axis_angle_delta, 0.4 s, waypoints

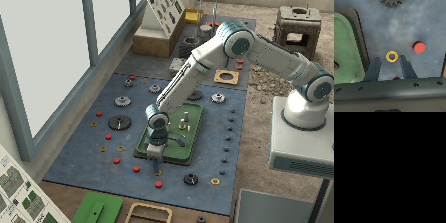R 554 269 24, -1 0 -100, 0 100 0, 41. Base. Camera 282 1265 1039, 19 -78 -60, -97 -24 1

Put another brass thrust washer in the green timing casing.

position: 0.1 0.4 -2.6; rotation: 0.05 -1.00 -0.04 0.6
base: 0.0 0.0 0.0
